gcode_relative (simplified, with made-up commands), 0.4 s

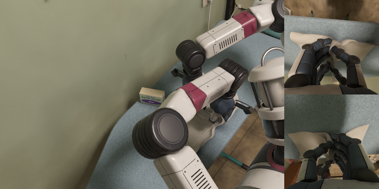R 551 -137 936, -12 -2 -99, 0 -100 2, 1, tips 0 -8 142, 23 8 145, 0 11 146, -23 8 145. L 464 -138 932, 10 -2 -99, 0 100 -2, 1, tips 0 9 143, 23 -9 145, 0 -10 145, -23 -9 146. Camera 191 434 1796, 49 -43 -76, -75 -65 -11

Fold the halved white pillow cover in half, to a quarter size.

T1 G91 G1 X0.7 Y3.5 Z47.5 A0.0 B0.0 C0.0 S0.0
T2 G91 G1 X0.7 Y3.9 Z46.9 A0.0 B0.0 C0.0 S0.0
